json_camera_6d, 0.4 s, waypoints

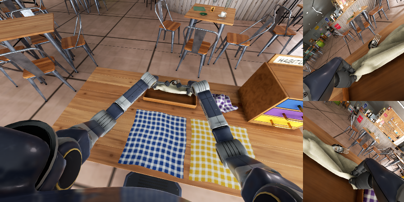R 257 -61 795, 3 50 87, 20 -85 48, 0, tips 15 41 125, 22 52 126, 4 49 126, -13 46 122, -28 49 110. L 25 -100 822, 2 50 87, -20 85 -48, 0, tips 15 -49 122, 19 -61 128, 3 -46 124, -12 -47 122, -27 -49 110. Base. Head 12 54. Camera 661, 0 -58 -81
{"right": {"position": [0.257, -0.061, 0.795], "rotation": [-0.978, -0.165, 0.124, 0.205, -0.853, 0.481], "gripper": 0.000, "thumb": [0.015, 0.041, 0.125], "index": [0.022, 0.052, 0.126], "middle": [0.004, 0.049, 0.126], "ring": [-0.013, 0.046, 0.122], "little": [-0.028, 0.049, 0.110]}, "left": {"position": [0.025, -0.100, 0.822], "rotation": [0.979, 0.164, -0.120, -0.202, 0.852, -0.483], "gripper": 0.000, "thumb": [0.015, -0.049, 0.122], "index": [0.019, -0.061, 0.128], "middle": [0.003, -0.046, 0.124], "ring": [-0.012, -0.047, 0.122], "little": [-0.027, -0.049, 0.110]}, "base": [0.000, 0.000, 0.000], "head": [0.201, 0.949]}

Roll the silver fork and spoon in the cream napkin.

{"right": {"position": [0.256, -0.071, 0.783], "rotation": [-0.979, -0.164, 0.124, 0.204, -0.853, 0.481], "gripper": 0.000, "thumb": [0.020, 0.078, 0.106], "index": [0.019, 0.031, 0.116], "middle": [0.005, 0.039, 0.120], "ring": [-0.013, 0.047, 0.122], "little": [-0.028, 0.049, 0.110]}, "left": {"position": [0.025, -0.109, 0.811], "rotation": [0.979, 0.164, -0.120, -0.202, 0.852, -0.483], "gripper": 0.000, "thumb": [0.018, -0.071, 0.111], "index": [0.020, -0.035, 0.118], "middle": [0.004, -0.044, 0.122], "ring": [-0.012, -0.047, 0.122], "little": [-0.027, -0.049, 0.110]}, "base": [0.000, 0.000, 0.000], "head": [0.199, 0.949]}
